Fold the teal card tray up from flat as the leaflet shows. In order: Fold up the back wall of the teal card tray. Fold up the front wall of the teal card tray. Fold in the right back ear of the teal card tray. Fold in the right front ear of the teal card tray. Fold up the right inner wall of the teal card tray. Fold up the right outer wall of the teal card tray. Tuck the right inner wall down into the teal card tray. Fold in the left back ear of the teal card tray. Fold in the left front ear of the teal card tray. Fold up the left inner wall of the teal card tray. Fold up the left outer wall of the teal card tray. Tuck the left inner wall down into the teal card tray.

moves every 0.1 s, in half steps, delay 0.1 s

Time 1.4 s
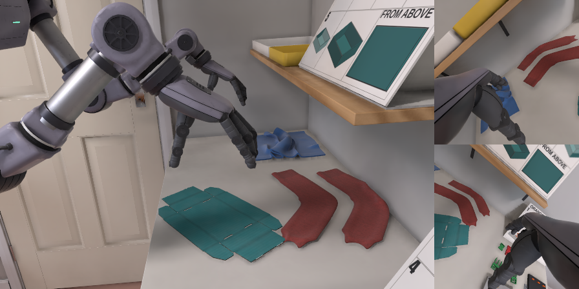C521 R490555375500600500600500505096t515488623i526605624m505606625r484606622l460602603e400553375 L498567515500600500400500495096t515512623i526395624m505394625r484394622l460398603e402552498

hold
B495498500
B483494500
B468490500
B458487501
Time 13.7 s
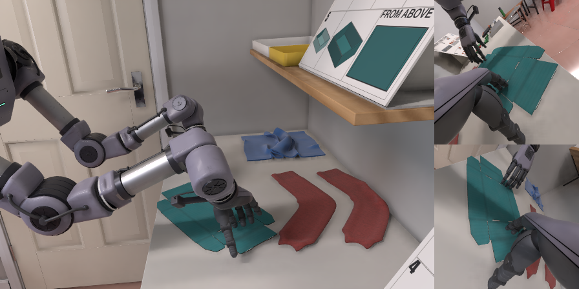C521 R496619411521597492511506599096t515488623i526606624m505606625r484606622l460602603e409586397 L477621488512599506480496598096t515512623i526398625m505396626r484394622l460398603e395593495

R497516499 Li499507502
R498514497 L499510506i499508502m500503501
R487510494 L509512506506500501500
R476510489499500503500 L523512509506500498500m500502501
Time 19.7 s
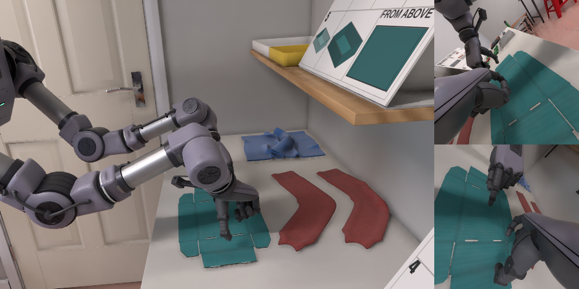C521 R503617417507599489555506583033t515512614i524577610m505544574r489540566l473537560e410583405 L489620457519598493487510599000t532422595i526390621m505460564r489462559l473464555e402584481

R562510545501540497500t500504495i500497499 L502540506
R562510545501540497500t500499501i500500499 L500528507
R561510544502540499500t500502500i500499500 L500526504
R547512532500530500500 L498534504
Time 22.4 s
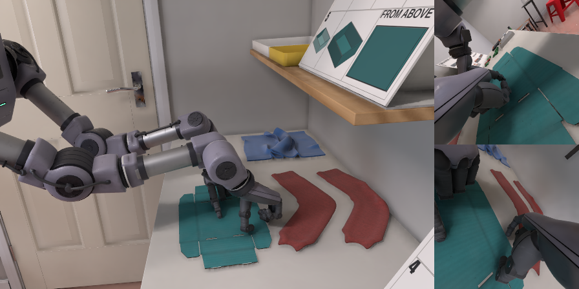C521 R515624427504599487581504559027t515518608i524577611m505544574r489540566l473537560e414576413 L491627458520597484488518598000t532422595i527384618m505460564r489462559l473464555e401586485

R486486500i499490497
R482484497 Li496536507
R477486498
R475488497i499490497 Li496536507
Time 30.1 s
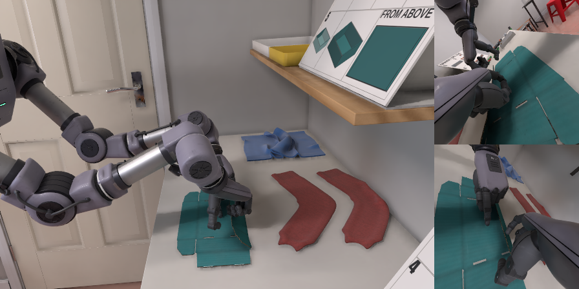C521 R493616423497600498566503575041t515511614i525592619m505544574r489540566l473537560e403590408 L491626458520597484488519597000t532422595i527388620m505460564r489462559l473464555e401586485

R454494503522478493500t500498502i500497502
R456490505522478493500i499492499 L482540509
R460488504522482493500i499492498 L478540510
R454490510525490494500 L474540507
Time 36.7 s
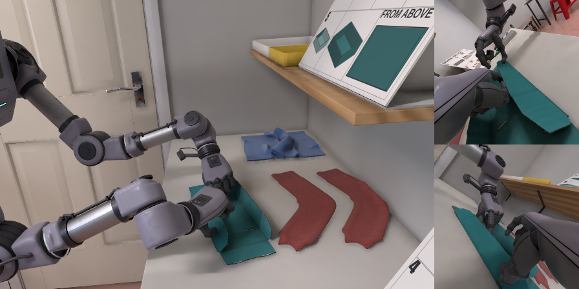C521 R489615427534581549545441567038t509511617i524585620m505544574r489540566l473537560e383604388 L490626458521596485485519597000t532422595i526391622m505460564r489463558l473464555e399588484

Rt507493501
Rt506494501
Rt505496500 Li498525506
hold
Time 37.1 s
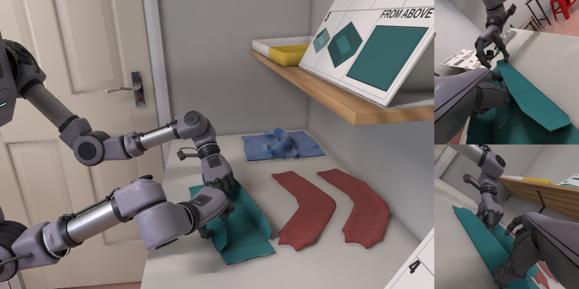C521 R489615427534581548545441567044t517505618i524585620m505544574r489540566l473537560e383604388 L490626458521596485485519597000t532422595i526391622m505460564r489463558l473464555e399588484

Rt501500500
Rt499501500 Li498524505
Rt498502500
Rt497503500
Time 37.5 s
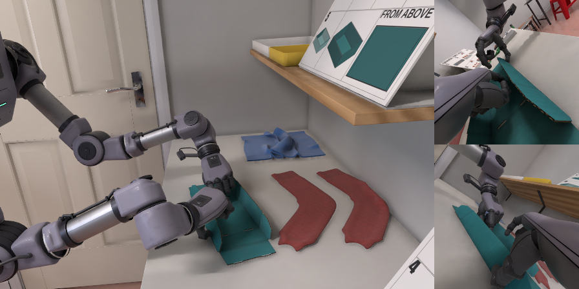C521 R489616426534581548546441567045t519504618i524585620m505544574r489540566l473537560e383604388 L490625459522596485485519597000t532422595i526391622m505460564r489463558l473464555e399588484

Rt496504500
Rt495504500
Rt495504500
Rt495504500
Rt494504500 Li498523504
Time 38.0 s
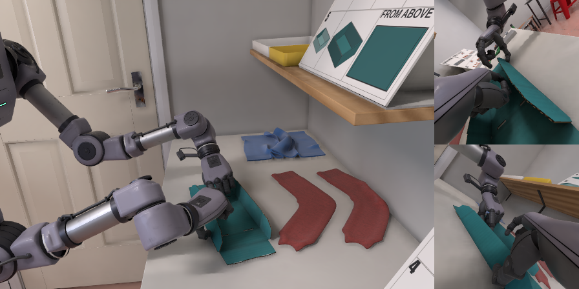C521 R488616426533581548546441567043t518506619i524585620m505544574r489540566l473537560e383604388 L490625459522596485485519597000t532422595i526391622m505460564r489463558l473464555e399588484

Rt494504499
Rt494504499
Li498523504
Rt494504499
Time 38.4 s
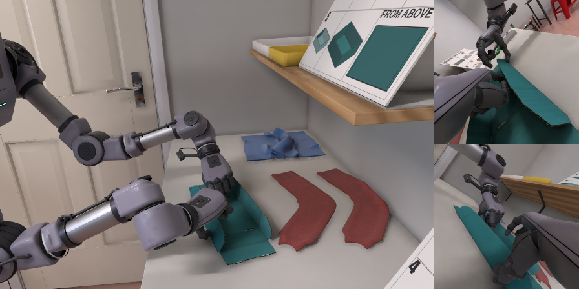C521 R488616426533581548546441567042t516507619i524585620m505544574r489540566l473537560e383604388 L490626459522596485484519597000t532422595i526391622m505460564r489463558l473464555e399588484

Rt494504498
hold
hold
hold
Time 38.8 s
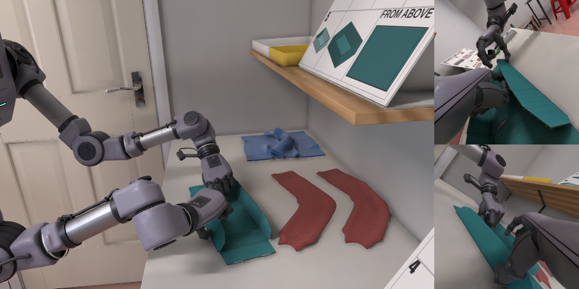C521 R488616427533581548546441566040t514509617i524585620m505544574r489540566l473537560e383604388 L490626459522597485484519597000t532422595i526390621m505460564r489463558l473464555e399588484

hold
Rt497501500 Li498523505
hold
Rt498500501
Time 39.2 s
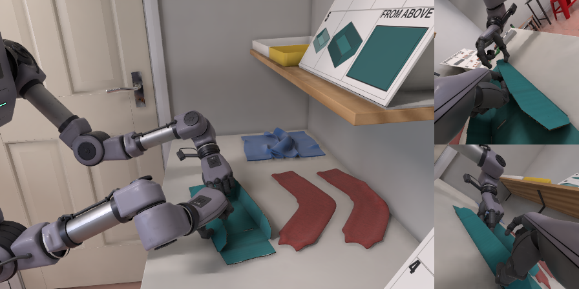C521 R489616427534581549546441566039t513510617i524585620m505544574r489540566l473537560e383604388 L490626459521597485484519597000t532422595i526390621m505460564r489463558l473464555e399588484

Rt499499501
hold
hold
Rt499499501
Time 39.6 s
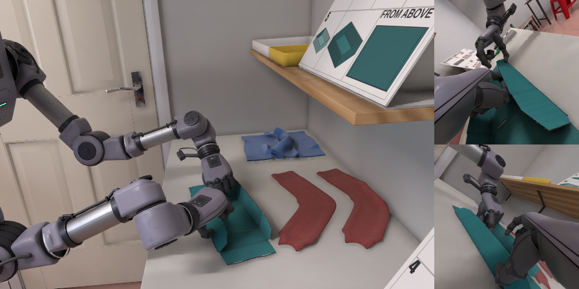C521 R489616427534581549546441566040t514509618i524585620m505544574r489540566l473537560e383604388 L490626459521597485485519597000t532422595i526390621m505460564r489463558l473464555e399588484

Rt500499501
hold
Rt500498500
hold
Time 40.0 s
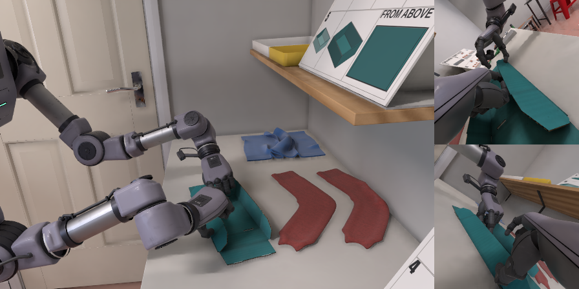C521 R489615427534581549546441566040t514509618i524585620m505544574r489540566l473537560e383604388 L490626459521597485485519597000t532422595i526390621m505460564r489463558l473464555e399588484

Rt500498500 Li498522505
hold
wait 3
R512490504t500498501 Li498522506
R534474509500502500500
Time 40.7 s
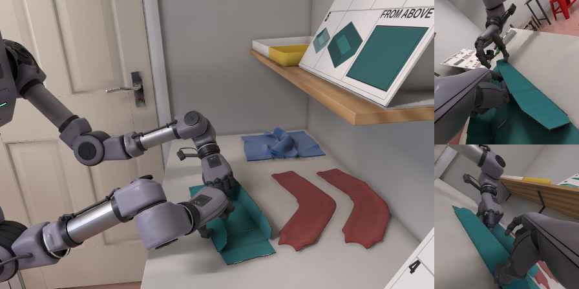C521 R489615427534581549546441567041t515508618i524585620m505544574r489540566l473537560e384603388 L490626459521597485485518597000t532422595i526390621m505460564r489463558l473464555e399588484

R549464509498500501500t499499500
R547468503497498502500
R546468494497494502500t497501500 Li498522505
R538472490497492502500t498501500 L475540497
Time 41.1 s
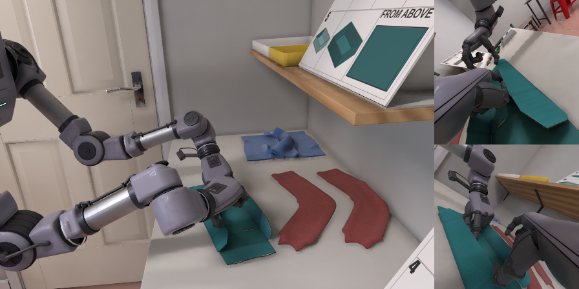C521 R500608428533582548546442568043t516506618i524585620m505544574r489540566l473537560e397596390 L490626459521597485485518597000t532422595i527389621m505460564r489463558l473464555e399588484

R520482490497494502500t500502500 L468528494
L460516493i498522505
L458514494i498522504
L465516497
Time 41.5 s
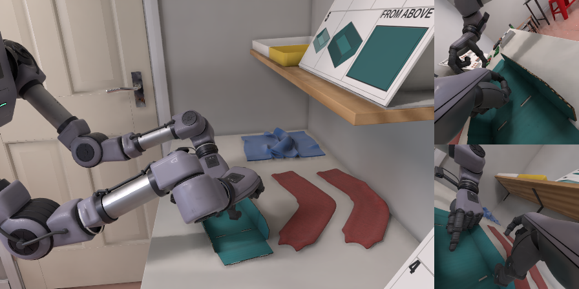C521 R505605426530583547544444570041t515508618i524585620m505544574r489540566l473537560e402592389 L487625457521597487485516598000t532422595i526394623m505460564r489463558l473464555e396590481

R496502500 L479518501
hold
hold
Li499514503
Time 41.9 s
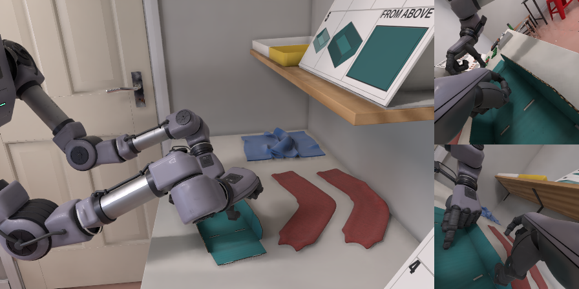C521 R505605426530583547544444570041t515508618i524585620m505544574r489540566l473537560e402592389 L485624457520597488486515598000t532422595i526397623m505460564r489463558l473464555e395590480

hold
Li499512503
R494506502 Li499512503
R491508501 Li499508502
Li500507502
Li500506501
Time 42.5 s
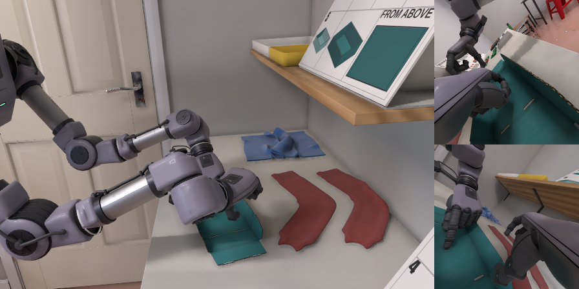C521 R504605427530583547544444570041t515508618i524585620m505544574r489540566l473537560e402593389 L485624457520597489486514598000t532422595i526396624m505460564r489463558l473464555e395590480

hold
Li500506501
hold
L486518500i500505501
hold
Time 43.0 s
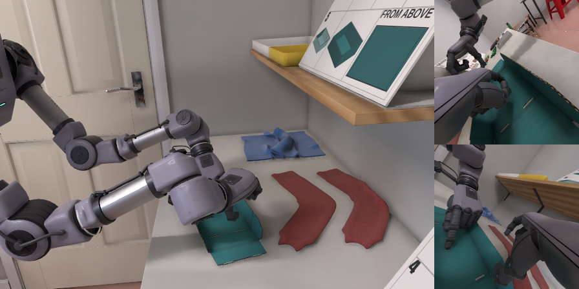C521 R504605427530583547544444570041t515508618i524585620m505544574r489540566l473537560e402593389 L485624458520597489486514598000t532422595i526394622m505460564r489463558l473464555e395590480

Li500505502
R496502500
Li500505502
Li500504501
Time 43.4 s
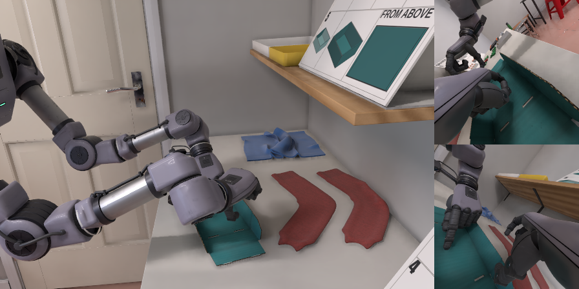C521 R504605427530583547544444570041t515508618i524585620m505544574r489540566l473537560e401593389 L484624458520597489486514598000t532422595i526392622m505460564r489463558l473464555e395590480

Li500503501
hold
R496502498 Li500502501
R497500495 L491516497507502503500i500503501
Li500503501
hold
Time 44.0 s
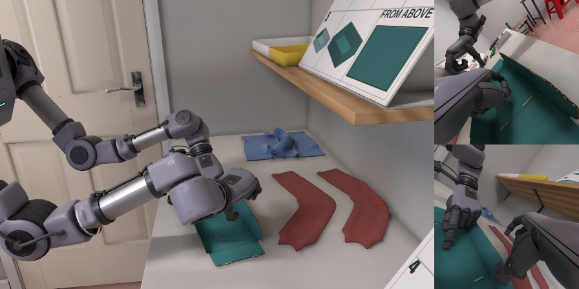C521 R504605427530583547544444570041t515508618i524585620m505544574r489540566l473537560e402593388 L484625458520598490486513598000t532422595i526391622m505460564r489463558l473464555e395590480

Li500503501
Li500503501
L493510497506502506500i500503501
L492500498506502510500i500503501
L500488500506502510500
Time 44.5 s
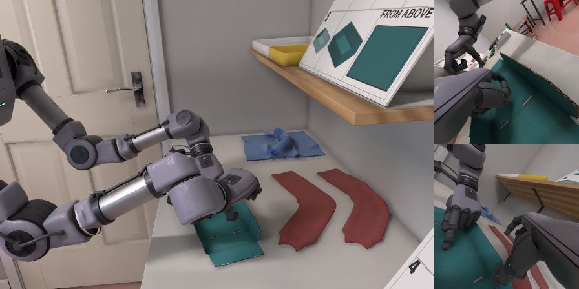C521 R504605426530583547544444570041t515508618i524585620m505544574r489540566l473537560e402593388 L484625457517598490486513598000t532422595i526390621m505460564r489463558l473464555e396589480

L512480504
L519480507i500501500
L513488506501500502500i500498499
R500502500 Li500497499
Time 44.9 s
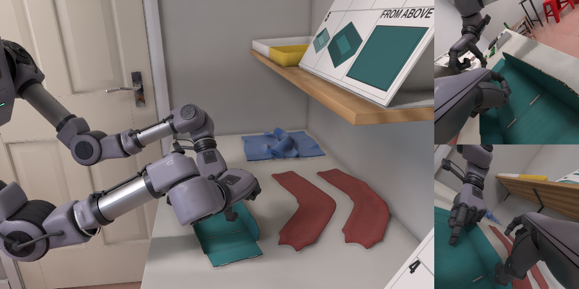C521 R504605426530583547544444570041t515508618i524585620m505544574r489540566l473537560e402593388 L486621458513599492486510599000t532422595i526393622m505460564r489463558l473464555e400586481

hold
hold
L500500500 B500496504
B499485514
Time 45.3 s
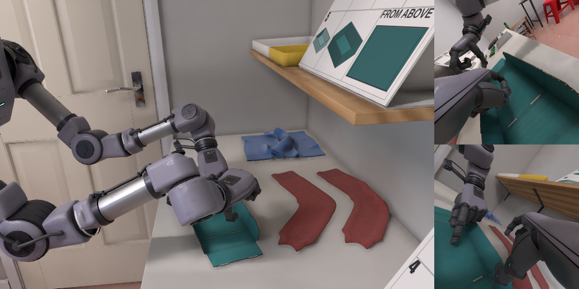C521 R504605427530583547544444570041t515508618i524585620m505544574r489540566l473537560e402593388 L485621459513599492486510599000t532422595i526390621m505460564r489463558l473464555e400586481

B499469529
B498454543
B498446551
B498443553
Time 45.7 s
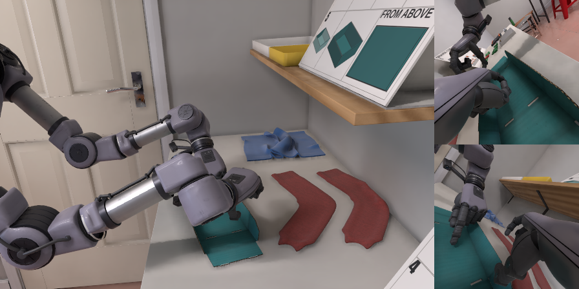C521 R505605428525583550536444575041t515508618i524585620m505544574r489540566l473537560e408593379 L483621458514599493475510596000t532422595i526390621m505460564r489463558l473464555e396586471

B498446551
B498455542
B498469529
B499486514
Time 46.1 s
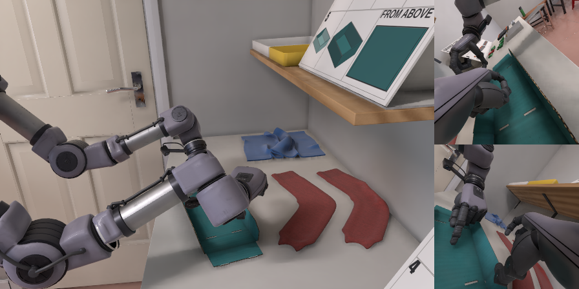C521 R507605429519583552527444579041t515508618i524585620m505544574r489540566l473537560e415593371 L482621456515599495464510593000t532422595i526390621m505460564r489463558l473464555e394586461

hold
hold
hold
hold
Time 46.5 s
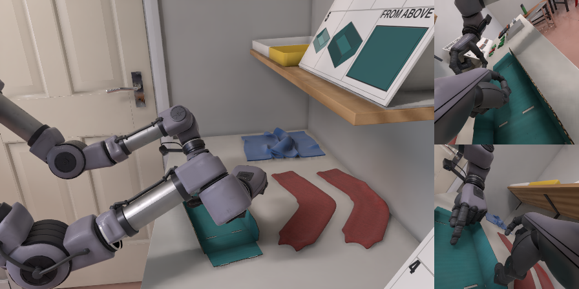C521 R507605431518583553526444579041t515508618i524585620m505544574r489540566l473537560e417593369 L481621458515599495463510592000t532422595i526390621m505460564r489463558l473464555e393586459

hold
hold
hold
R529502472497498502500 L508508505501506494500
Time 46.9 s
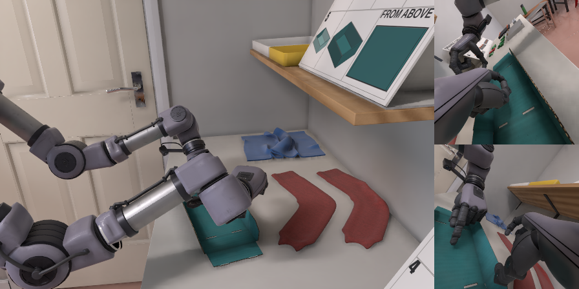C521 R507605431518583553526444579041t515508618i524585620m505544574r489540566l473537560e417593369 L481621458515599495463510592000t532422595i526390621m505460564r489463558l473464555e393586459

R560504449492496503500 L514518510502510489500
R575508466 L514522510503508491500
R567518500 L507522507
R536536515 L495526508
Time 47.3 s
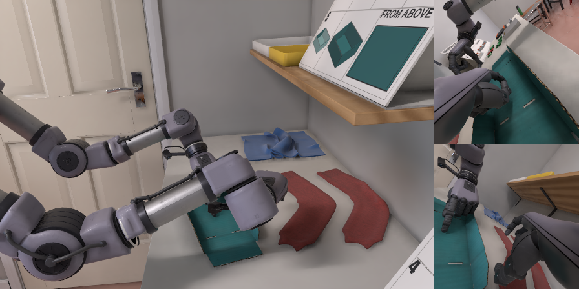C521 R520608425516585551525447581041t515508618i524585620m505544574r489540566l473537560e429582367 L484625459520598496469511594000t532422595i527388620m505460564r489463558l473464555e394585461

R504544509 L491530508
R476534503 L492536505i500504502
R461516502 L492540503i499509504
R450502504 L493538500i499512505
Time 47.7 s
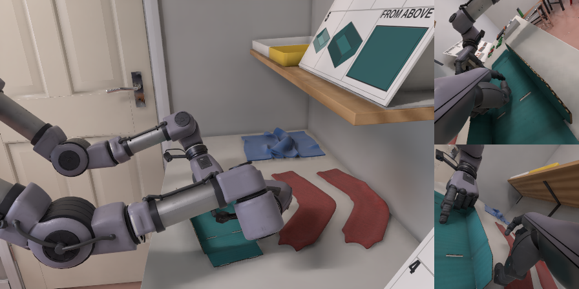C521 R519614427516585551525447581041t515508618i524585620m505544574r489540566l473537560e429582368 L484627461522597493469514594000t532422595i528379616m505460564r489463558l473464555e393586463

R445496507 Li498515507
R448492519 Li498518508
R457490537 Li498519509
R470494553 Li498521509
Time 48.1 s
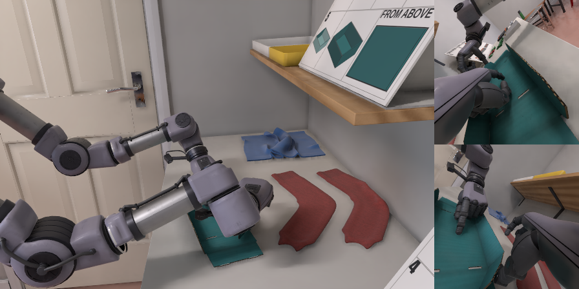C521 R508612431516585550525447581041t515508618i524585620m505544574r489540566l473537560e418592370 L484627461522597490470516594000t532422595i528378616m505460564r489463558l473464555e393586465

R478500562 Li498522509
R491504553t501500499 Li498522509
R502506539 Li498523509
R505504518 Li497525509
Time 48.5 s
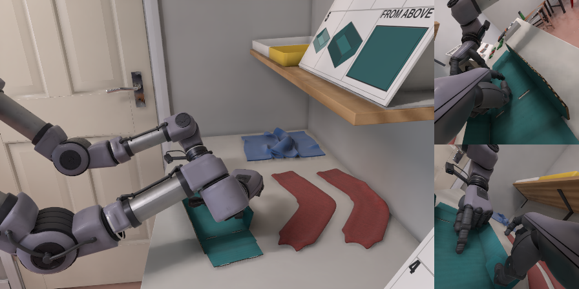C521 R506613442516585551525447581041t515508618i524585620m505544574r489540566l473537560e416592377 L484627461522597490470517594000t532422595i528379616m505460564r489463558l473464555e393586465

R501498502 Li497526509
R504470488500496500500 Li497527509
R513446480500492500500 Li497529509
R542458485500488500500 Li497530509
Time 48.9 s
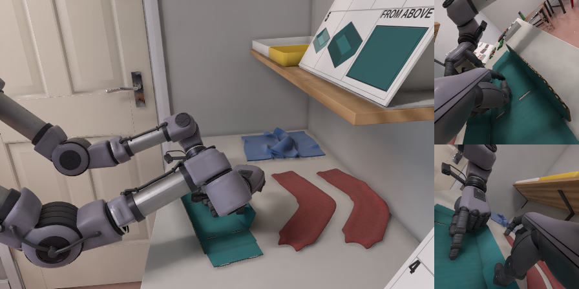C521 R508607442515585551523447582041t516508617i524585620m505544574r489540566l473537560e420588378 L484627460522597490470517594000t532422595i527381617m505460564r489463558l473464555e393586465

R561492494498486501500t499500501 Li497531509
R546518494500486500500 Li497532509
R511534488500488500500 Li497533509
R476532485501488502500 Li497534509
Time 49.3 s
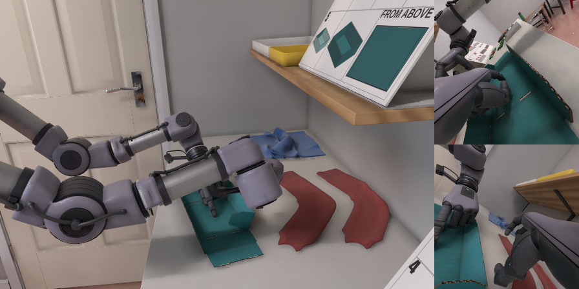C521 R516609440509585552515447584041t515508618i524585620m505544574r489540566l473537560e432576377 L484627460522597489470517594000t532422595i527383618m505460564r489463558l473464555e393586465

R465510482500488500500 Li496535509
R474482474500488500500 Li497533508
R486462464500486500500 Li497534508
R477468441500482500500 L491536504i496535508
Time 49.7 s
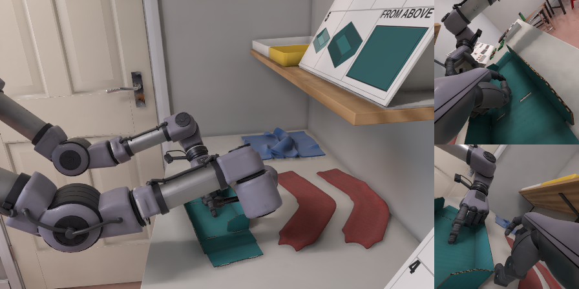C521 R512606435505585553507447584041t515508618i524585620m505544574r489540566l473537560e431578373 L484627460522597489470518594000t532422595i527384619m505460564r489463558l473464555e393586465

R457492425499480503500
R447510429499482503500
R454510447501484502500
R457512459501486502500 Li496536507
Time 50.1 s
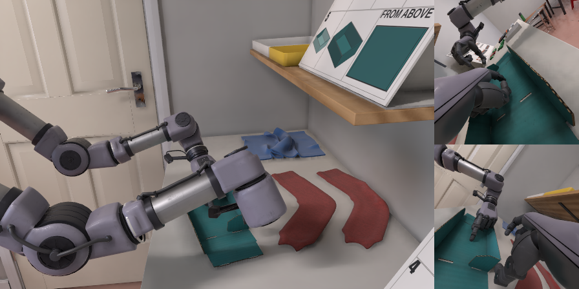C521 R504605423499585553498447585041t515508618i524585620m505544574r489540566l473537560e429582365 L484626460522597489470518594000t532422595i527385619m505460564r489463558l473464555e393586465

R456514462501486502500
R454516465500488500500
R451518468498488501500
R450516470499488503500 Li496536507
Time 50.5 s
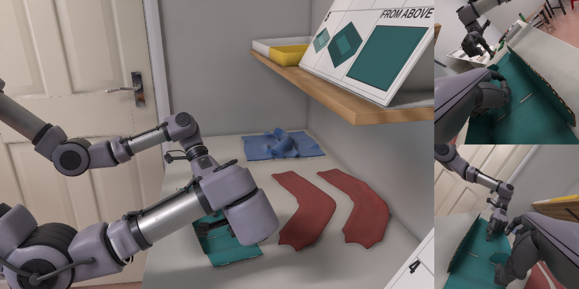C521 R495608415495585553490447584041t515508618i524585620m505544574r489540566l473537560e425587357 L484626459522597488470518594000t532422595i527385619m505460564r489463558l473464555e393586465

R451514472501488502500
R449518476501490502500
R446520487501492502500
R444522491500494500500
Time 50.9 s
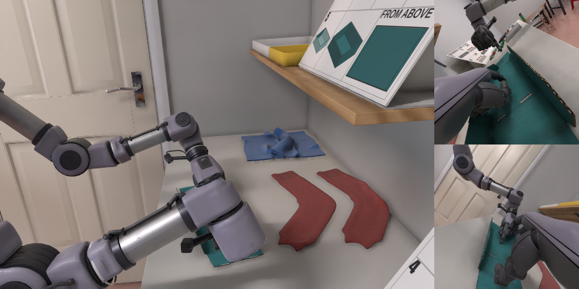C521 R484611410490585552483447583041t515508618i524585620m505544574r489540566l473537560e417593350 L484626459522597488470518594000t532422595i527385619m505460564r489463558l473464555e393586465

R445520492500496500500
R453516509
R467508531501498502500
R493502538
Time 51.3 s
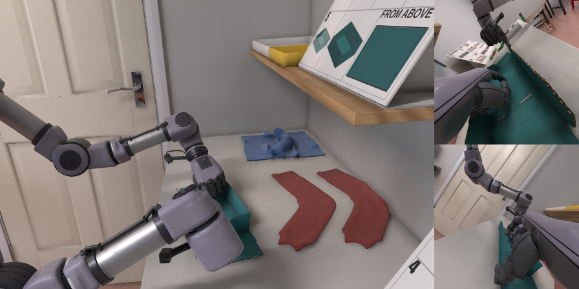C521 R475614411489585552482447583041t515508618i524585620m505544574r489540566l473537560e410598349 L484626459522597488470518594000t532422595i527385619m505460564r489463558l473464555e393586465

R514500534
R531496533
R532492539
R523490547
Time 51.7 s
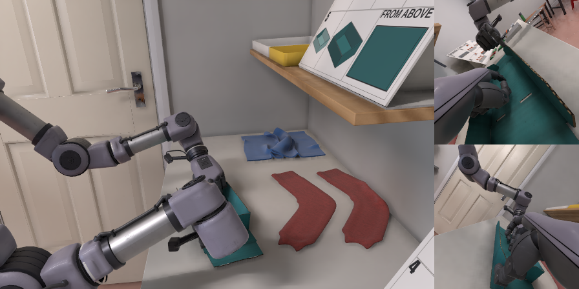C521 R480613419488585552482447583041t515508618i524585620m505544574r489540566l473537560e415595358 L484626459522597489470518594000t532422595i527385619m505460564r489463558l473464555e393586465

R507490555
R488496560t500501499
R475504561
R469508548
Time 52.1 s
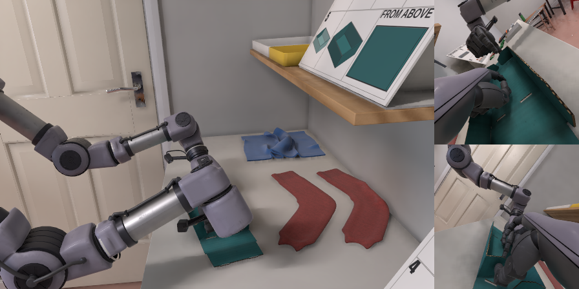C521 R480612431488585552481447583041t515508618i524585620m505544574r489540566l473537560e415594368 L484626459522597489470518594000t532422595i527385619m505460564r489463558l473464555e393586465

R470508531
R480506513
R491498504t501500500
R496472491
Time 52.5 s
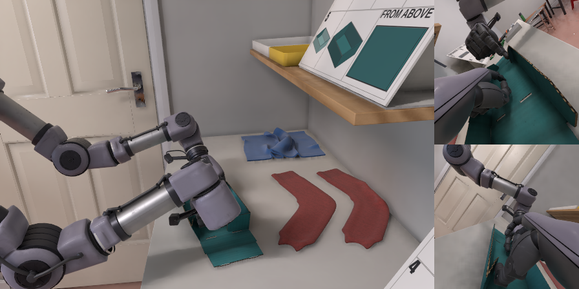C521 R476613435489585552481447583041t515508618i524585620m505544574r489540566l473537560e412596371 L484626459522597489470518594000t532422595i527385619m505460564r489463558l473464555e393586465

R490448478
R467460464t500500501
R449490457
R457508470
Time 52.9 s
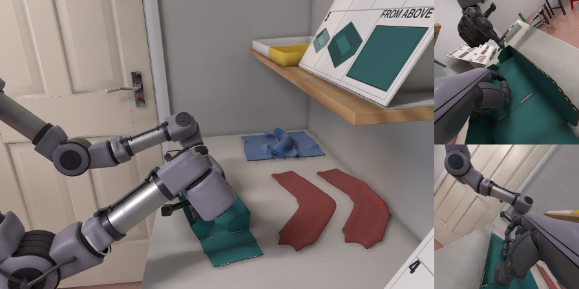C521 R471605429489585552482447583041t516508618i524585620m505544574r489540566l473537560e409599365 L484626459522597488470518594000t532422595i527385619m505460564r489463558l473464555e393586465

R482506490
hold
hold
hold
